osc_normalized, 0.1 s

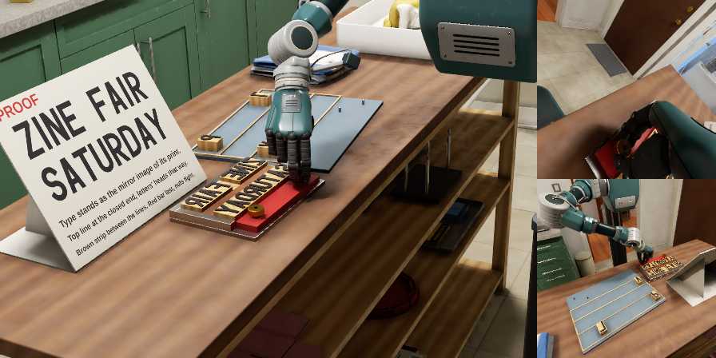R 359 -7 37, 0 0 -100, -39 92 1, 16, tips 15 31 124, 23 63 124, 5 62 124, -10 40 59, -21 40 54. Base. Camera -291 1236 664, 45 -79 -41, -88 -48 -5

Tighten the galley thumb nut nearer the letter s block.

[0.004, -0.006, 0.000, -0.011, -0.009, -0.097, 0.97, 0.000, 0.000, 0.000, 0.000, 0.000, 0.000, 0.000, 0.000, 0.000, 0.000, 0.000, 0.000, 0.000, 0.000, 0.000, 0.000, 0.000, 0.000]
